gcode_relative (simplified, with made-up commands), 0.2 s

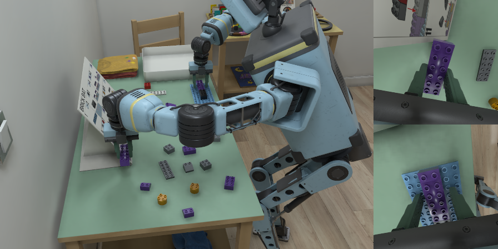R 449 -284 25, 0 1 -100, -94 -35 0, 48. L 576 381 95, 0 0 -100, -93 -36 0, 30. Base. Camera 125 1266 893, 20 -79 -57, -97 -24 -1

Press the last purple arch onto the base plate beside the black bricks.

T1 G91 G1 X0.7 Y0.6 Z22.0
T2 G91 G1 X-7.1 Y-16.9 Z-1.0 A0.0 B0.0 C0.0 S0.3
